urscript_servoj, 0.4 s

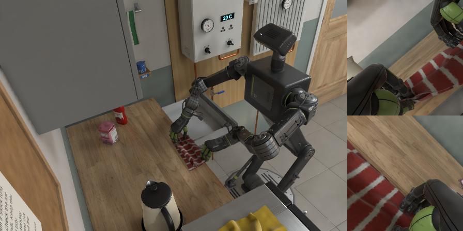R joints 46 40 -52 111 34 -78 45, 511 -154 928, 2 1 -100, 99 17 2, 31, tips 15 23 125, 21 68 126, 4 69 125, -13 70 122, -27 71 110. L joints 88 21 -127 123 -2 -87 121, 459 24 932, 52 -10 -85, -83 17 -53, 0, tips 16 -40 125, 24 -52 126, 3 -53 126, -12 -47 122, -28 -49 110. Torso joints 461. Base. Camera 936 880 2002, -28 -73 -62, -90 43 -9
servoj([0.8040, 0.7019, -0.9146, 1.9348, 0.6003, -1.3653, 0.7870]) # right
rq_move(174) # right
set_thumb([0.015, 0.023, 0.125]) # right
set_index([0.021, 0.068, 0.126]) # right
set_middle([0.004, 0.069, 0.125]) # right
set_ring([-0.013, 0.070, 0.122]) # right
set_little([-0.027, 0.071, 0.110]) # right
servoj([1.5345, 0.3605, -2.2238, 2.1545, -0.0409, -1.5217, 2.1035]) # left
rq_move(255) # left
set_thumb([0.016, -0.040, 0.125]) # left
set_index([0.024, -0.052, 0.126]) # left
set_middle([0.003, -0.053, 0.126]) # left
set_ring([-0.012, -0.047, 0.122]) # left
set_little([-0.028, -0.049, 0.110]) # left
set_torso([0.461])
set_base([0.000, 0.000, 0.0000])

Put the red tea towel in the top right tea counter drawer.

servoj([0.8222, 0.6781, -0.9155, 1.8775, 0.6050, -1.3461, 0.7604]) # right
rq_move(178) # right
set_thumb([0.015, 0.025, 0.124]) # right
set_index([0.021, 0.069, 0.126]) # right
set_ring([-0.013, 0.069, 0.122]) # right
set_little([-0.027, 0.072, 0.110]) # right
servoj([1.5346, 0.3607, -2.2237, 2.1535, -0.0406, -1.5200, 2.1036]) # left
set_thumb([0.018, -0.072, 0.110]) # left
set_index([0.020, -0.036, 0.119]) # left
set_middle([0.005, -0.044, 0.121]) # left
set_ring([-0.012, -0.048, 0.122]) # left
